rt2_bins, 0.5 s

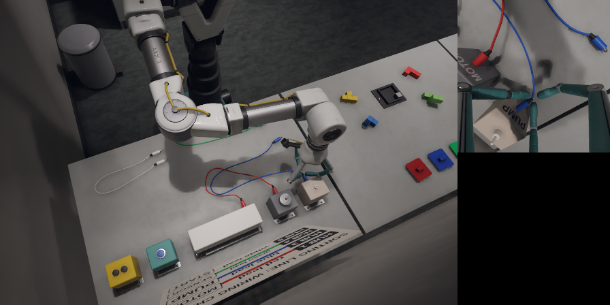R 634 66 12, 11 -1 -99, -31 95 -4, 16, tips 0 -15 167, 13 7 167, -13 7 167. Base. Camera 815 -343 910, -36 23 -90, 45 89 5

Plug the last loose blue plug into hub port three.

0 120 128 142 128 130 143 224 128 127 128 129 128 128 128 128 128 128 128 128
